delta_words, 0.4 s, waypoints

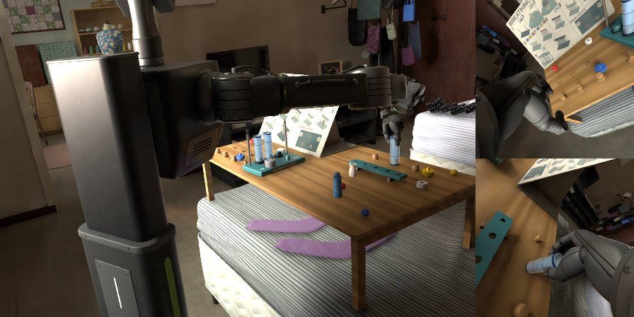R 464 397 1221, 17 99 3, -16 0 99, 22, tips 13 22 104, 20 55 105, 5 57 105, -9 34 53, -17 33 47. L -180 346 1480, 0 100 0, -79 0 -62, 24, tips 13 -14 90, 13 -64 91, 5 -37 62, -8 -34 56, -18 -33 50. Base. Camera 698, -3 31 95, 99 10 0

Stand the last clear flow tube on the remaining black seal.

R left 20 up 42 away 2 ccw 3 close 15t502521493i498489497m499489496r500500498l500500498 L open 1t500501500i500500500m500500500r500500500l500500500 B500500500
